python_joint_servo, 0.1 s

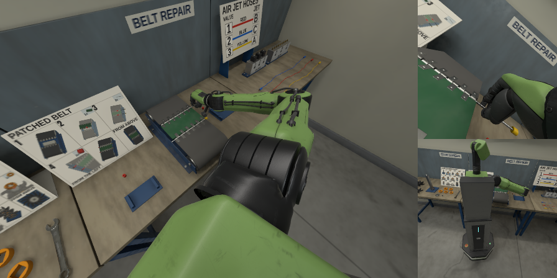R joints -23 71 97 -21 73, 496 -517 112, 42 -15 -89, 88 -18 45, 0, tips 15 37 123, 24 52 126, 6 51 125, -10 43 56. Torso joints 701. Base. Head -56 56. Camera 90 -60 663, 31 -46 -83, -83 -56 0
arm.servo_j([-0.395, 1.235, 1.697, -0.366, 1.279])
arm.gripper.move(0.000)
arm.move_thumb(0.015, 0.037, 0.123)
arm.move_index(0.024, 0.052, 0.126)
arm.move_middle(0.006, 0.051, 0.125)
arm.move_ring(-0.010, 0.043, 0.056)
torso.move(0.701)
base.move(0.000, 0.000, 0.000)
head.move(-0.978, 0.981)

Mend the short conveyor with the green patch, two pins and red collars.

arm.servo_j([-0.388, 1.220, 1.705, -0.372, 1.270])
arm.move_thumb(0.016, 0.049, 0.119)
arm.move_index(0.022, 0.046, 0.123)
arm.move_middle(0.005, 0.045, 0.122)
arm.move_ring(-0.010, 0.042, 0.056)
